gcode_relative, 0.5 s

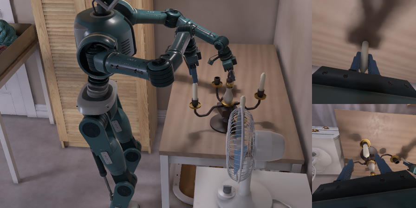R 422 -107 1110, 17 3 -99, -21 98 0, 64. L 637 262 898, 34 -2 -94, 5 100 0, 21. Base. Camera 398 -1610 1940, -8 84 -54, 100 7 -3

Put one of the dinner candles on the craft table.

T2 G91 G1 X-1.1 Y0.2 Z-11.7 A0.0 B0.0 C0.0 S17.5
